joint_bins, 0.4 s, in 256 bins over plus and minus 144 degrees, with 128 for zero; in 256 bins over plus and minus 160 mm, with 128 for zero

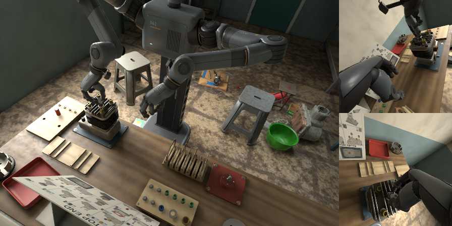R joints 124 53 -123 118 97 -64 127, 539 -109 212, -18 20 -96, 62 -73 -27, 18, tips 17 28 124, 25 61 124, 6 65 125, -13 42 59. L joints 75 90 -76 138 71 -47 40, 505 143 243, 0 0 -100, -82 57 0, 47, tips 17 -15 124, 26 -78 125, 6 -78 125, -13 -40 66. Torso joints 687. Base. Camera 1014 400 832, -65 -24 -72, -43 90 9

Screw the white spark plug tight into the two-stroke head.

125 135 128 130 122 142 84 58 128 128 128 128 128 128 128 128 128 128 127 131 128 128 128 128 128 128 128 126 128 128 128 128 128 128 128 128 128 128 128 128 128 128 128 128
